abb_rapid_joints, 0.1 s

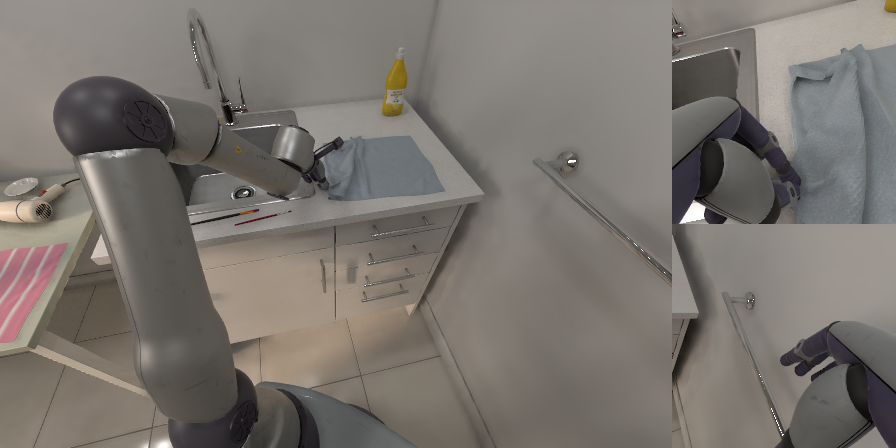R joints -37 -5 97 -44 75 49, 395 -243 1225, 0 0 -100, 98 -20 0, 106, tips 16 -12 136, 28 115 137, 5 116 138, -18 116 134. L joints 10 19 123 -106 22 139, 563 338 923, 24 -30 -92, -65 -76 8, 0, tips 18 -45 134, 23 -54 135, 6 -32 80, -11 -28 70. Head 27 49. Camera 40 35 1442, 59 30 -75, 45 -89 0
T_ROB_R: MoveAbsJ [-37.1,-5.0,97.2,-43.5,74.7,49.0], vmax, fine, tool0;
T_ROB_R: g_MoveTo 105.6;
T_ROB_R: Set_thumb [16.4,-12.1,135.7];
T_ROB_R: Set_index [28.4,114.7,137.3];
T_ROB_R: Set_middle [5.5,115.6,137.8];
T_ROB_R: Set_ring [-17.6,115.8,133.9];
T_ROB_L: MoveAbsJ [10.0,19.3,122.7,-105.8,22.3,139.3], vmax, fine, tool0;
T_ROB_L: g_MoveTo 0.0;
T_ROB_L: Set_thumb [17.7,-45.5,134.2];
T_ROB_L: Set_index [22.7,-53.9,135.3];
T_ROB_L: Set_middle [5.5,-32.1,79.7];
T_ROB_L: Set_ring [-11.0,-27.6,70.4];
Set_head [26.9,48.6];

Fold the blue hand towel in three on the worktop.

T_ROB_L: MoveAbsJ [10.0,19.5,122.7,-105.5,22.6,139.0], vmax, fine, tool0;
T_ROB_L: Set_thumb [20.9,-74.0,120.3];
T_ROB_L: Set_index [20.7,-25.8,117.3];
T_ROB_L: Set_middle [5.5,-31.8,79.1];
T_ROB_L: Set_ring [-10.9,-27.9,71.0];
Set_head [26.7,48.6];
